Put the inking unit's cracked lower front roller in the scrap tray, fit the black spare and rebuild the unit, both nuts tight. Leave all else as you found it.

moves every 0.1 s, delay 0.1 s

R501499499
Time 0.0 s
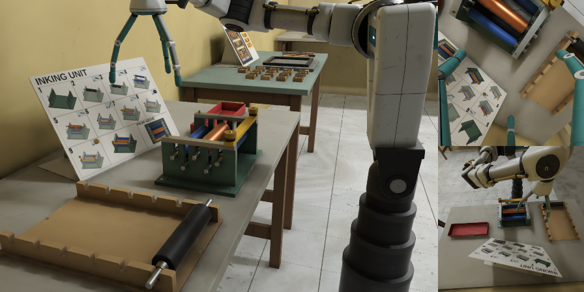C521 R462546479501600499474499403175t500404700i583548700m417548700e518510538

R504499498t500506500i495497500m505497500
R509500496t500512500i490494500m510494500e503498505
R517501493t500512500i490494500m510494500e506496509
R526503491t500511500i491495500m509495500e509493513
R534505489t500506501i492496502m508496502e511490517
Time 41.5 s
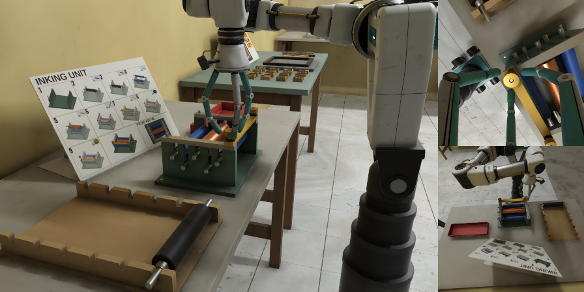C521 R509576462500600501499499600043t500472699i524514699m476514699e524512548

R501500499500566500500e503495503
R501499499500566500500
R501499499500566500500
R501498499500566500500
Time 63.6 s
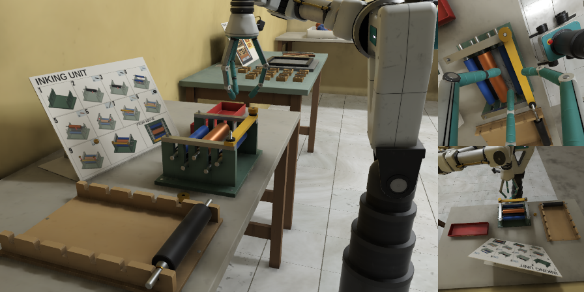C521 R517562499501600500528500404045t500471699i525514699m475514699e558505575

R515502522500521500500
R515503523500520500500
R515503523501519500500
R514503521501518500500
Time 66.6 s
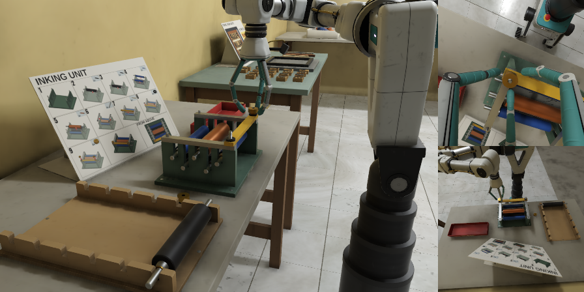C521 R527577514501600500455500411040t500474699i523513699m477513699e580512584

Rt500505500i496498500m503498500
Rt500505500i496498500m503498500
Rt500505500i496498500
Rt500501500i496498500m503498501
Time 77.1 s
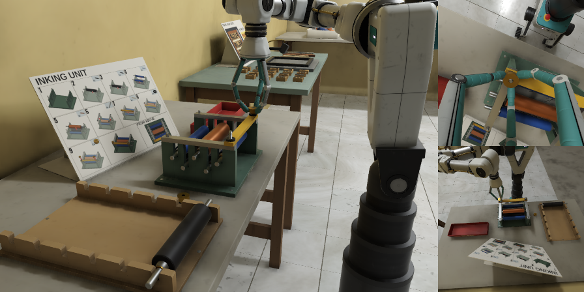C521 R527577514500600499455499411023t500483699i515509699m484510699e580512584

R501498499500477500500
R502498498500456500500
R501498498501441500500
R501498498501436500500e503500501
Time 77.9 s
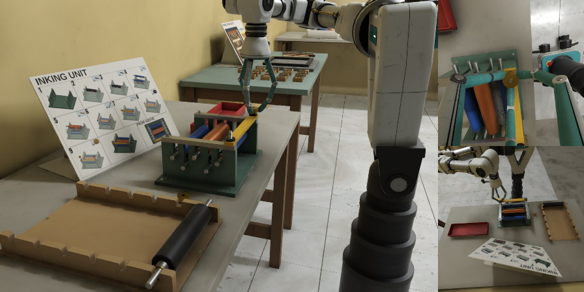C521 R527577514501600500571500430023t500482699i515509699m484509699e580513584

R500498497500434500500t500518494i480486492m523487491e503501501
R500498498500434500500t500516494i482487492m519488492
R501498498500434500500t500518494i479487491m521486491
R501498498500434500500t500516495i481488492m518488492
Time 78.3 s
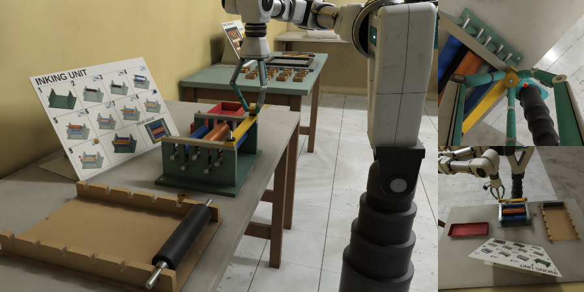C521 R527577514501600501600499505023t500483699i516509699m485509699e579514584

R501498498500434500500t500513496i485490494m515489494
R501498498500434500500t500515495i482488493m517488493e505501501
R501498498500435500500t500517494i480486491m519486491e506500502
R501498499500435500500t500519494i477485490m522485490e506500501
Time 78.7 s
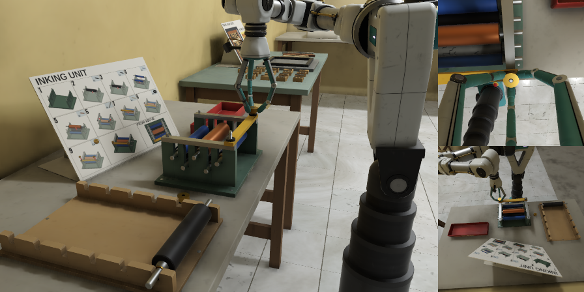C521 R527577514500600501565499576023t500483699i516509699m485509699e579514584

R501498499500434500500
R501497498500434500500i478485490
R501497498500434500500t500516495i482487492m518487492
R501497498500434500500t500517494i480486491m519486491
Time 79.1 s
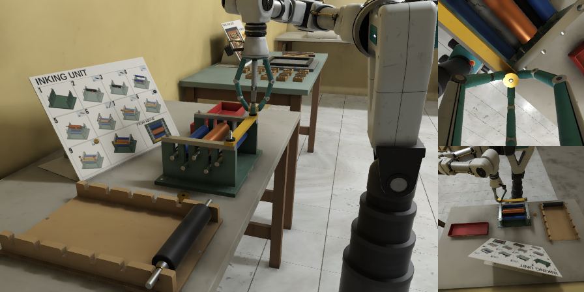C521 R527577514499600500478499598023t500483699i516509699m485509699e579515584

R501497498500434500500t500519494i478484490m522485490e505500502
R502497498500434500500
R502496498500434500500
R502496499500434500500m522484490
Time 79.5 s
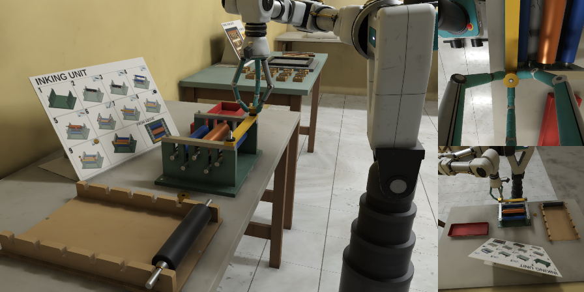C521 R527576514499600500419499559023t500483699i515509699m485509699e579516584

R501496499500434500500e505501501
R501496499500434500500e506500501
R501496499500435500500e504500500
R501496498501438500500e503502501
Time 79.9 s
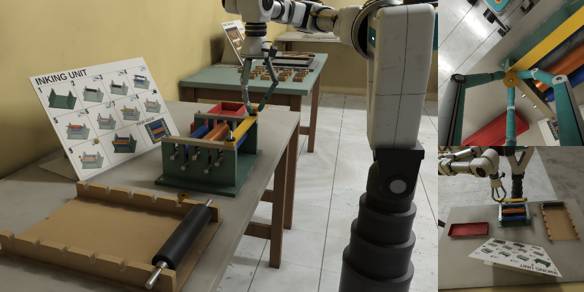C521 R527576514499600499402499481023t500483699i515509699m485509699e579516584

R501497498501457500500
hold
R501497499500494500500
hold
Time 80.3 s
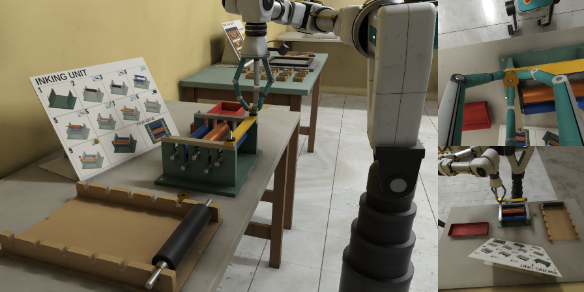C521 R527576514500600499416499446023t500482699i515509699m484509699e579517584

hold
Rt500514495i484487493m517488493
Rt500505499i495496498m506496498
Rt500499500i501500500m499500500
Rt500499500i501501500m499501500
Rt500498500i501501500m499501500
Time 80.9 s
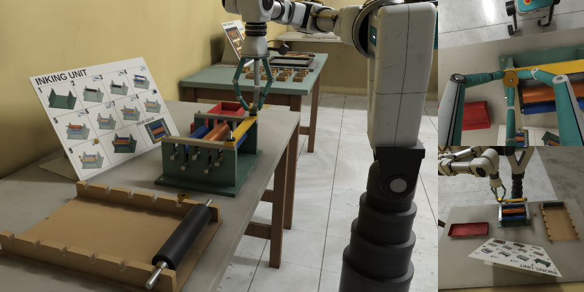C521 R527576514500600499416499446027t500481699i517510699m483510700e579517584

Rt500498500i501501500m498501500
Rt500495500i505502500m495502500
Rt500493500i506503500m494503500
hold
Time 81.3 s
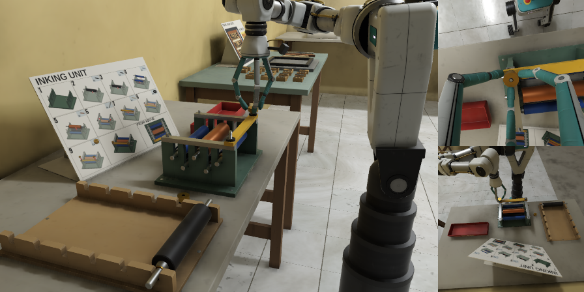C521 R527576514500600499416499446037t500475699i521513700m478512700e579517584

Rt500497500
R501499498500504500500
R501499498500523500500i501500500
R501499498500544500500
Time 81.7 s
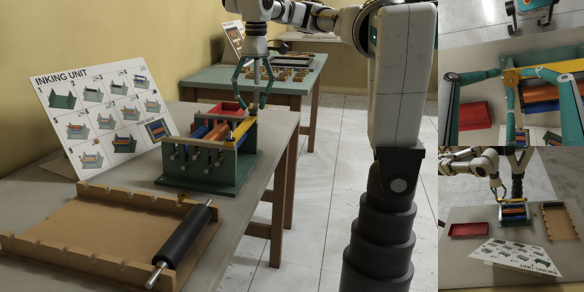C521 R527576514500600499412499453042t500472699i524514700m476513700e579517584

R501499499500559500500
R501499499500564500500e506497501
R501499499500566500500e506496501
R501498498500566500500e505496501
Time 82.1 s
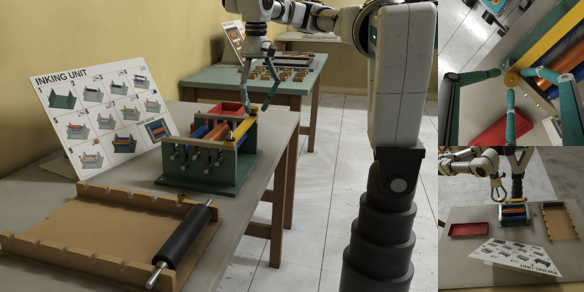C521 R527576514499600500404500527043t500472699i524514700m476513700e579516584

R501499498500566500500e505498501
R501499498500565501500
R501499499500565500500
R500499499500566500500
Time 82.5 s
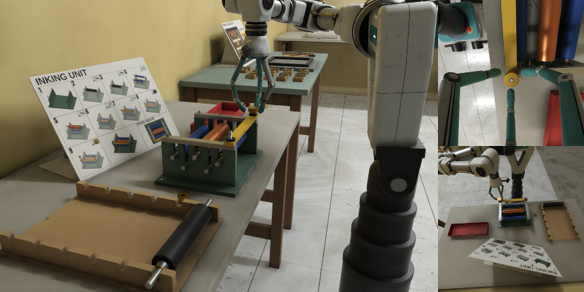C521 R527576514499600500454499589043t500472699i524514700m476513700e579515584

R500499499500566500500
R500499498500566500500e504497501
R501498498500566500500e505496501
R500498499500566500500e505496501
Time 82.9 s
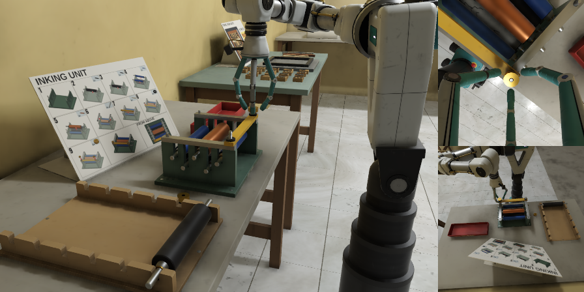C521 R527576514500600500544500590043t500472699i524514700m476513700e579515584

R500498499501566500500e505498502
R500499499501565500500e504499501
R501499499501565500500e504499501
R501499499500566501500e506499501
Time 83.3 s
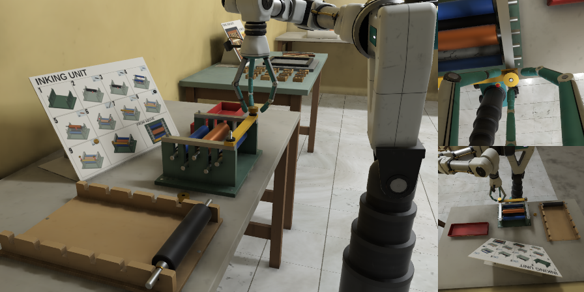C521 R527576514500600501592499539043t500472699i524514700m476513700e579514584

R501499499500566501500e506499501
R501499498500566500500e505499501
R501500498500565500500e504499501
R500500498500566500500e504500501
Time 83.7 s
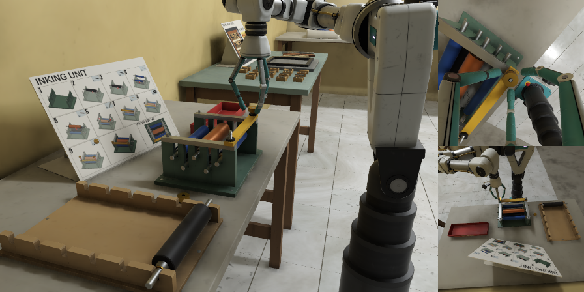C521 R527576514501600500591500459043t500472699i524514700m476513700e580513584

R500500499500566500500e505500501
R501499499500566500500e505499501
R502500499500565500500e505500501
R501499499500565500500e505500501
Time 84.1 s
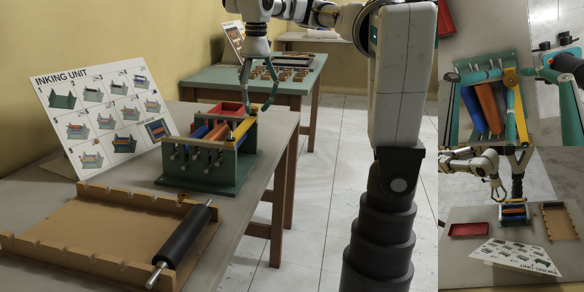C521 R527577514501600500522500402043t500472699i524514700m476513700e580512584

R500498499500566500500e505499501
R501498498500562500500e505498501
R501500498500543500500
R500499498500521500500
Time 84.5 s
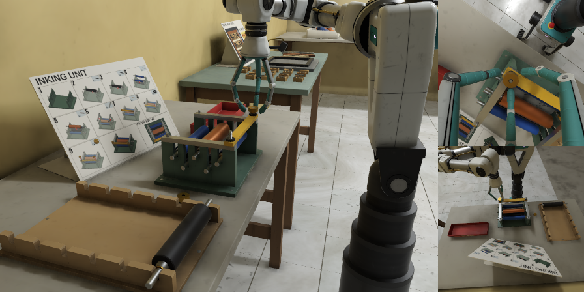C521 R527576514500600499460500408043t500472699i524514700m476513700e580511584

hold
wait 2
Rt500503500i497499500m503499500
Rt500505500i495498500m505497500
hold
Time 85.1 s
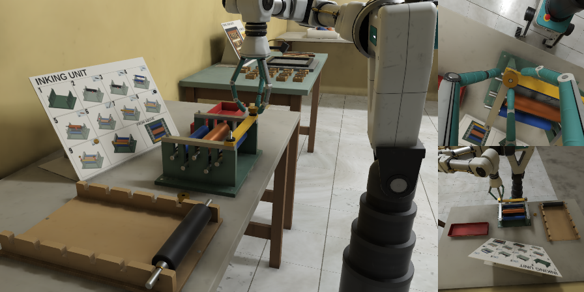C521 R527576514500600499455500411040t500474699i523513700m477513700e580511584

Rt500505500i496497500m505497500
Rt500505500i496497500m505497500
Rt500505500i496497500m505497500
Rt500499500i496497500m501500499
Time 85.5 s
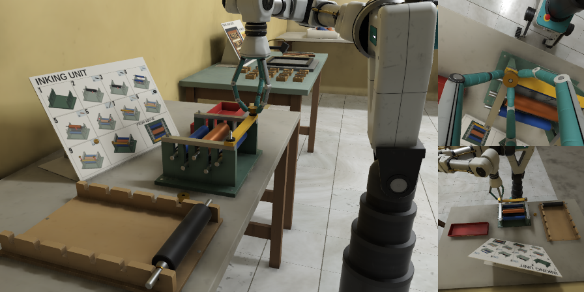C521 R527576514500600499455499411027t500480700i517510700m482510700e580511584

Rt500499500i495497500
Rt500506498i494497498m508496497
Rt500514496i486492494m517490494
R501499499500497500500t500513496m517491495
R501499499500478500500t500513496i484491493m518490494
R501498499500456500500t500513496i483490493m519490493
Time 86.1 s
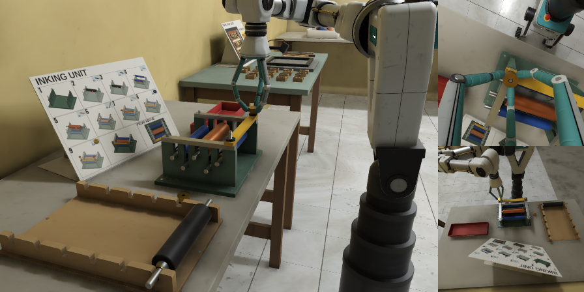C521 R527576514500600499458499409024t500482699i515509699m483509699e580512584

R501498498501440500500m520491493
R501498498501435500500i484489493
R501498498500434500500e504501501
R501498498500434500500e505500501
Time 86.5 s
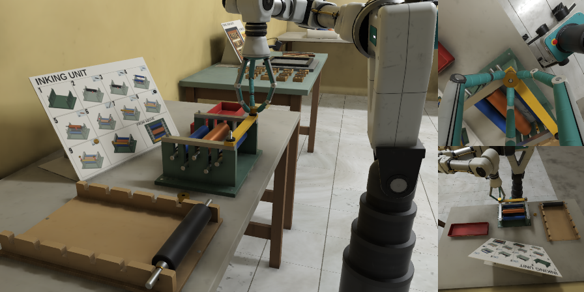C521 R527576514501600500528500404023t500482699i515509699m483509699e580513584

R501498498500434500500e504501501
R501498498500434500500t500515495i481488492m523491492e504503501
R501498498500434500500t500514496i482489493m521492493e504503501
R501498498500435500500t500516495i479488492m523490492e504503501
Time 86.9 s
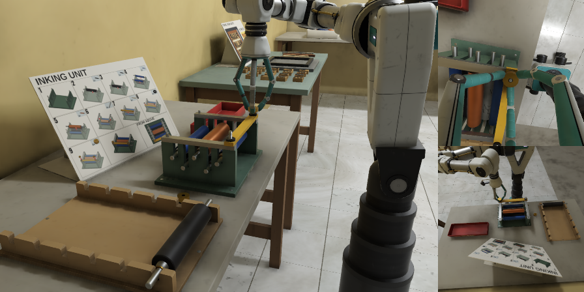C521 R527576514501600500589499455023t500482699i515508699m484509699e580513584

R501498498500435500500t500518494i477487490m525488490e503503501
R501498499500434500500t500519493i475486489m526488489e504503501
R501498499500434500500e505503501
R501498499500434501500t500516495i479489491m522490491e506503501
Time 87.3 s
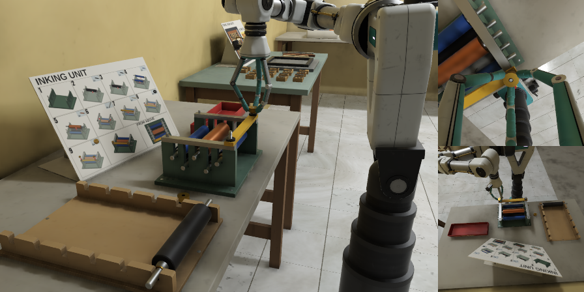C521 R527576514501600501594499535023t500482699i515508699m485509699e579514584

R501498499500434501500t500513496i482490493m520492493e506502501
R501498498500434500500m519492493
R501497498501434500500i480489492m520491492
R500497498500434500500t500512497i481490493m519492493
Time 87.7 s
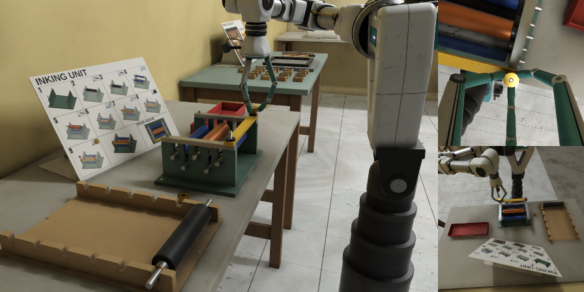C521 R527576514500600501538499592023t500482699i516509699m485510699e579515584

R501497498500434500500
R501497498500434500500e506501502
R501497498500434500500e506500502
R501497498500435500500m520491493e506500502
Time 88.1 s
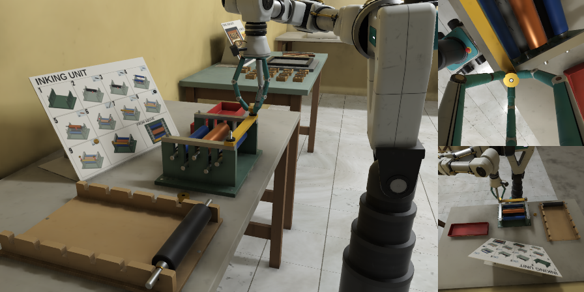C521 R527576514499600500458499591023t500482699i516509700m485510699e579515584

R501498499500435500500t500514495i479488491m523490491e505502501
R500498499500434500500t500515495i477486490m525488490e504503501
R500497498500434500500t501513495i479488491m523490491e504503501
R500497498500434500500t501511497i481489493m520492493e504503501
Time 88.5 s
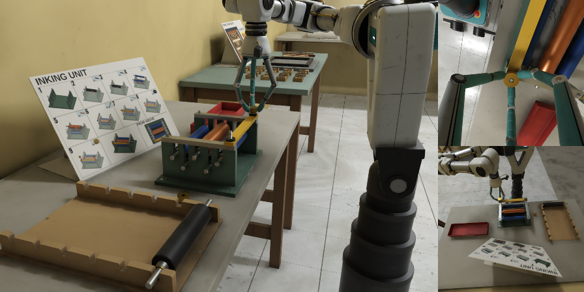C521 R527576514499600500405499531023t500483699i515509700m485510699e579516584

R500497498500434500500t501514495i479488491m523490491e504502501
R500497498501438500500t501516495i477487490m526489490e503502501
R500497498501457500500t501518494i475485489m528488488
Rt501518494
